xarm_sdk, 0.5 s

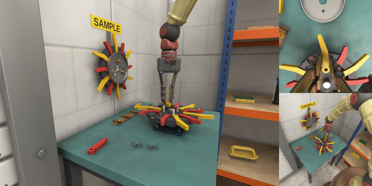R 571 -265 97, 0 0 -100, -91 -42 0, 16. Base. Camera 430 372 260, 39 -90 -21, -92 -39 0
arm.set_servo_cartesian([570.6, -264.9, 96.7, 179.8, -0.1, -65.0])
arm.set_gripper_position(101)
base.move(0.0, 0.0, 0.0)

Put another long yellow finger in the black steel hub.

arm.set_servo_cartesian([570.3, -264.6, 89.3, 179.8, -0.1, -64.8])
arm.set_gripper_position(64)
base.move(0.0, -0.1, 0.0)
